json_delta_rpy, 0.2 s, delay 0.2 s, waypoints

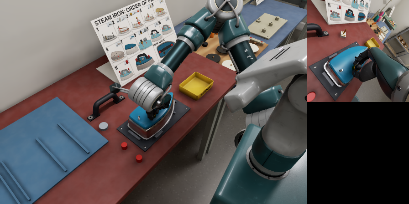R 407 -132 93, 0 0 -100, 25 -97 0, 17, tips 15 28 124, 24 59 125, 6 60 125, -10 43 56, -22 42 51. Base. Camera 113 308 707, 38 -57 -72, -83 -56 0

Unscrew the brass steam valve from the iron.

{"arm": {"position": {"x": -0.4, "y": 0.7, "z": -0.5}, "grip": 0.30, "thumb": {"thumb_x": 0.0, "thumb_y": -5.3, "thumb_z": 0.0}, "index": {"index_x": 0.0, "index_y": 8.2, "index_z": 0.0}, "middle": {"middle_x": 0.0, "middle_y": 7.7, "middle_z": 0.0}, "ring": {"ring_x": 0.0, "ring_y": -0.5, "ring_z": 2.0}, "little": {"little_x": 0.0, "little_y": -1.0, "little_z": 1.0}}}
